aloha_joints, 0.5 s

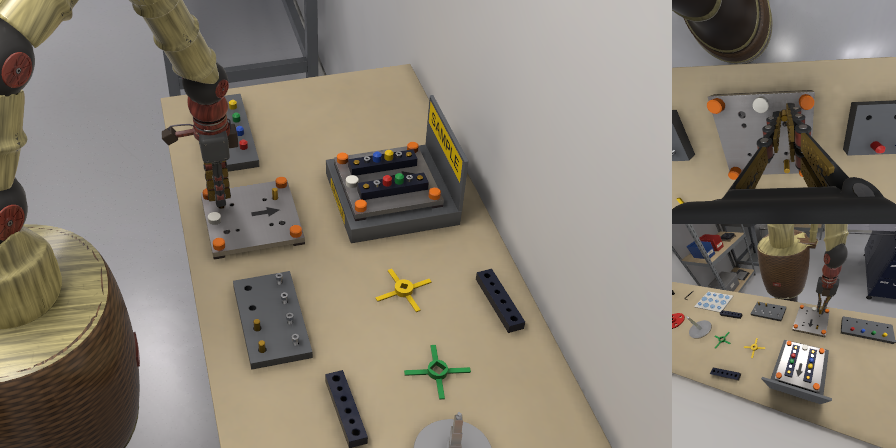R joints -43 22 34 101 0 22 43, 397 338 52, 1 0 -100, 0 100 0, 9. Torso joints 269. Base. Camera 308 -1055 1298, 17 70 -69, 97 -23 0
[-0.746, 0.389, 0.593, 1.762, -0.007, 0.388, 0.749, 0.07, 0.269, 0.000, 0.000, 0.000]

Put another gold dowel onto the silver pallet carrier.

[-0.742, 0.389, 0.595, 1.763, 0.013, 0.382, 0.727, 0.18, 0.269, 0.000, 0.000, 0.000]
